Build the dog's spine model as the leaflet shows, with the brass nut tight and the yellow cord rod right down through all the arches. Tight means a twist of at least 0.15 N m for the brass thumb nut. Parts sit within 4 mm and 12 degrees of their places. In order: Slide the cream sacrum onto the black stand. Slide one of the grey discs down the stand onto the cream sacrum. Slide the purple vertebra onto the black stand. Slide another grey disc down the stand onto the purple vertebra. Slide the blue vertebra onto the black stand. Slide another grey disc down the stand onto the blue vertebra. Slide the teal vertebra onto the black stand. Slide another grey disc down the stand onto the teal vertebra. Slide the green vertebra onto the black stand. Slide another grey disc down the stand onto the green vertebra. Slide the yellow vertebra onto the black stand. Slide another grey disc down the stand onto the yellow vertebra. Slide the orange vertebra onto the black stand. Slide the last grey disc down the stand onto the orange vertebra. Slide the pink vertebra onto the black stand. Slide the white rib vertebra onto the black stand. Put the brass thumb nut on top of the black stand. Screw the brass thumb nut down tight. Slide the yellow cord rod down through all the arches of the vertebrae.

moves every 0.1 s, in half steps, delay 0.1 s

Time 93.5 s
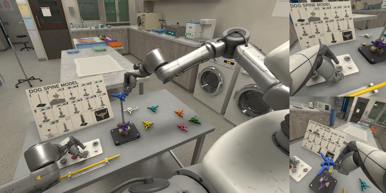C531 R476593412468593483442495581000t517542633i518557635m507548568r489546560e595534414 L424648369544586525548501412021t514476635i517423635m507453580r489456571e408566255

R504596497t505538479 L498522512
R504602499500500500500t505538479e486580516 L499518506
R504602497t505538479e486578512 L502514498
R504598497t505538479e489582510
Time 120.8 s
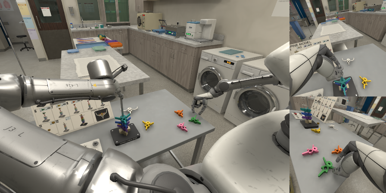C531 R584644441481594471417500555011t515531635i517569635m507547580r489544571e677562391 L468591408537590523552500414009t516468634i517432636m507453576r489455567e416531298

Re513556490 Le501500504
Re510558488 Le501502504
Re510564486
Re508570485
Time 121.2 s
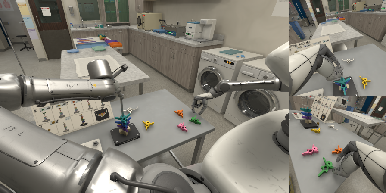C531 R584644441481594471417500555011t515531635i517569635m507547580r489544571e679570388 L468591408537590523552500414009t516468634i517432636m507453576r489455567e416531298

Re500576488
Re496582486
Re491592483
Re490570487
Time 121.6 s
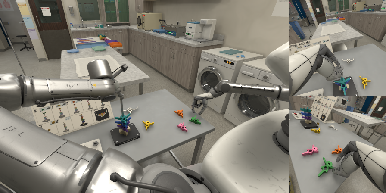C531 R584644441481594471417500556011t515531635i517569635m507547580r489544571e681585385 L468591408537590523552500414009t516468634i517432636m507453576r489455567e416531298

hold
hold
hold
R498512498 L499518496
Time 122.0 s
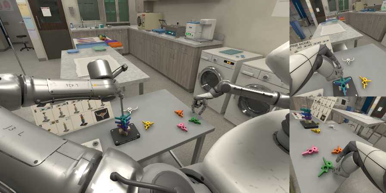C531 R584644441481594471417500556011t515531635i517569635m507547580r489544571e680594383 L468591408537590523552500414009t516468634i517432636m507453576r489455567e416531298

R498524498 L499542496e496522511
R496530499 L500568498e493538517
R498528498 L500586498e489556520
R500526498 L500596498e489566522
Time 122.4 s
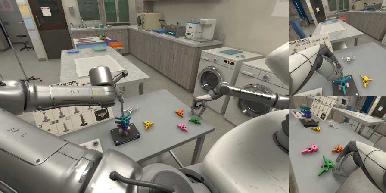C531 R584649441481594471417500555011t515531635i517569635m507547580r489544571e679596383 L468600408537590522552500414009t516468634i517431636m507453576r489455567e415536300

R500522498 L499592496e491566520
L499572496
R500502498 L499550496
L500530498
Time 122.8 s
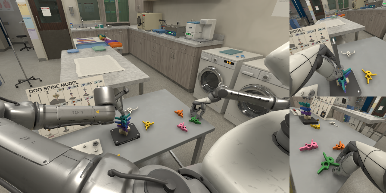C531 R584653442481594471417500555011t515531635i517569635m507547580r489544571e679599382 L468620408537590522552500414009t516468634i517432636m507453576r489455567e413550304

L500518498
L500508498
hold
hold
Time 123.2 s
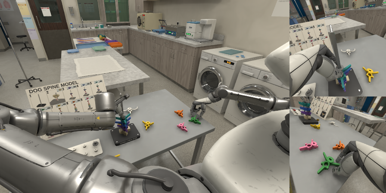C531 R584654442481594471417500555011t515531635i517569635m507547580r489544571e679599382 L468623408537590522552500414009t516468634i517432636m507453576r489455567e413552304

Rt501503500i500498500 Lt502497499i500504499m500500499r500500499
Rt501506500i500495500 Lt501499500i500501500
Rt501506500i500495500 Lt500501500i500499500m500500501r500500501
Rt501505500i501495500 Lm500500501r500500501
